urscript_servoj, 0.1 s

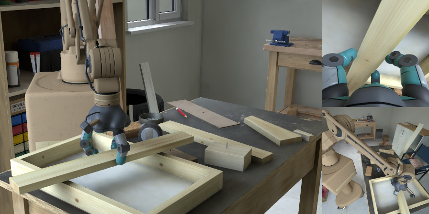R joints 84 57 121 0 90 157, 99 -692 80, 0 0 -100, -49 87 0, 61, tips 0 -53 120, 30 17 117, -30 17 117. Torso joints 230. Camera 61 -1706 499, 16 94 -29, 99 -16 0
servoj([1.4712, 1.0025, 2.1126, -0.0016, 1.5706, 2.7324])
rq_move(139)
set_thumb([0.000, -0.053, 0.120])
set_index([0.030, 0.017, 0.117])
set_middle([-0.030, 0.017, 0.117])
set_torso([0.230])

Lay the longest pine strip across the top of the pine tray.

servoj([1.4712, 1.0141, 2.1286, 0.0010, 1.5720, 2.7303])
rq_move(167)
set_thumb([0.000, -0.032, 0.115])
set_index([0.022, 0.013, 0.114])
set_middle([-0.023, 0.013, 0.114])
